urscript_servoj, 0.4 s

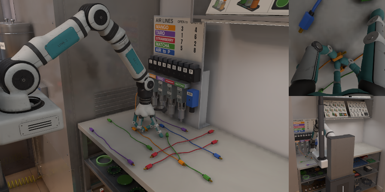R joints -5 52 93 0 35 -167, 621 51 2, -1 0 -100, -99 15 1, 11, tips 0 -13 130, 106 -35 135, 7 12 131, -7 12 132, -106 -35 135. Torso joints 764. Base. Camera -84 -932 594, 55 77 -32, 81 -58 0
servoj([-0.0867, 0.9133, 1.6260, 0.0087, 0.6113, -2.9065])
rq_move(237)
set_thumb([0.000, -0.013, 0.130])
set_index([0.106, -0.035, 0.135])
set_middle([0.007, 0.012, 0.131])
set_ring([-0.007, 0.012, 0.132])
set_little([-0.106, -0.035, 0.135])
set_torso([0.764])
set_base([0.000, 0.000, 0.0000])

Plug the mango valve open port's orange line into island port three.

servoj([-0.0785, 0.8695, 1.6461, 0.0144, 0.6310, -2.7971])
rq_move(255)
set_thumb([0.000, 0.003, 0.116])
set_index([0.095, -0.031, 0.143])
set_middle([-0.001, -0.003, 0.117])
set_ring([0.001, -0.004, 0.118])
set_little([-0.099, -0.032, 0.140])
set_base([0.000, 0.000, 0.0002])
